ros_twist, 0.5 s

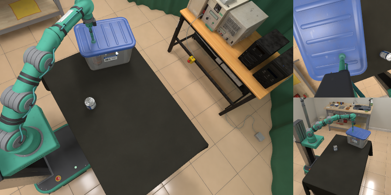R 696 392 240, 2 1 -100, -28 -96 -2, 40. Camera 435 -426 1259, 31 25 -92, 82 -56 13

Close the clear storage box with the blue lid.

twist: {linear: {x: -0.026, y: -0.018, z: 0.101}, angular: {x: 0.00, y: 0.00, z: 0.00}}
gripper: {position: 0.040}
